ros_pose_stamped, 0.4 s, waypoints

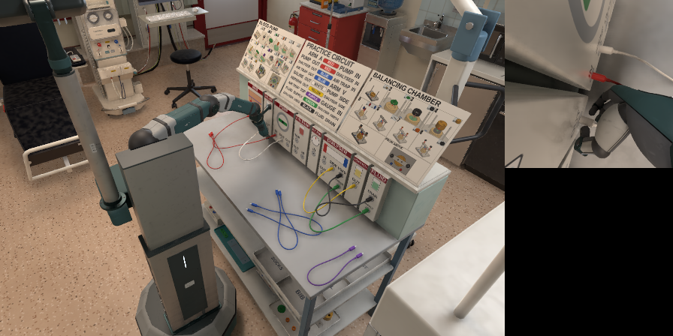R 335 -739 911, 64 -53 -55, -62 6 -78, 15, tips 17 26 106, 17 68 108, 6 44 74. Base. Camera -1010 195 1978, 65 -41 -64, -53 -85 0
pose: {position: {x: 0.3354, y: -0.7388, z: 0.9113}, orientation: {x: -0.512, y: 0.717, z: -0.457, w: 0.121}}
gripper: {position: 0.0149}
thumb: {thumb_x: 0.0173, thumb_y: 0.0260, thumb_z: 0.1063}
index: {index_x: 0.0171, index_y: 0.0680, index_z: 0.1077}
middle: {middle_x: 0.0058, middle_y: 0.0437, middle_z: 0.0743}
base: {forward: 0.0000, left: 0.0000, turn_left: 0.000}

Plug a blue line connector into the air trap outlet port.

pose: {position: {x: 0.3264, y: -0.7180, z: 0.9249}, orientation: {x: -0.512, y: 0.717, z: -0.457, w: 0.121}}
gripper: {position: 0.0372}
thumb: {thumb_x: 0.0143, thumb_y: 0.0110, thumb_z: 0.1143}
index: {index_x: 0.0151, index_y: 0.0840, index_z: 0.1157}
middle: {middle_x: 0.0060, middle_y: 0.0440, middle_z: 0.0750}
